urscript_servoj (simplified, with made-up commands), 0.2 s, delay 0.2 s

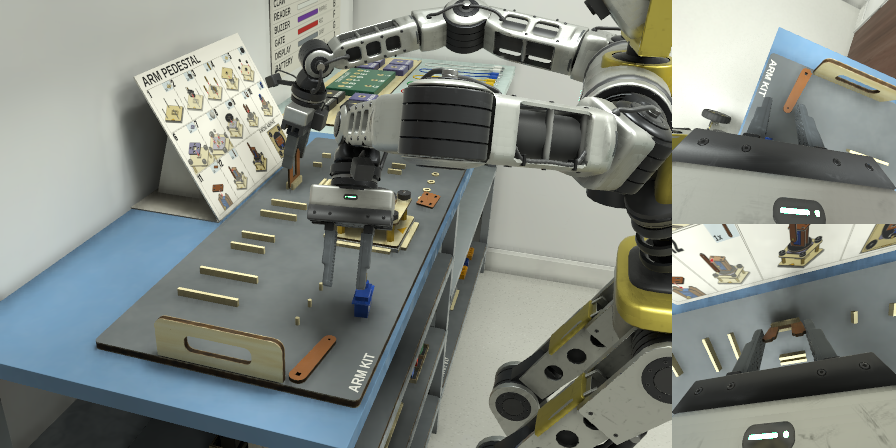R joints 100 10 -121 47 -69 64 31, 644 -126 76, 24 1 -97, 4 -100 0, 55. L joints 117 53 -126 118 -94 103 -20, 365 345 107, -11 56 -82, 98 18 0, 33. Torso joints 361. Base. Camera 97 1110 588, 31 -84 -44, -94 -35 1
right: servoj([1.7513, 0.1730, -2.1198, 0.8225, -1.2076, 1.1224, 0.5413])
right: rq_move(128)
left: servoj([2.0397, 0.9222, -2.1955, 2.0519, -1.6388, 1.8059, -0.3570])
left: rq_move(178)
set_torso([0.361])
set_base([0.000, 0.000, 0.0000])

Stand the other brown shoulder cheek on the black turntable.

right: servoj([1.8095, 0.1844, -2.1028, 0.8498, -1.1968, 1.1725, 0.5487])
right: rq_move(158)
set_base([0.000, 0.000, -0.0002])
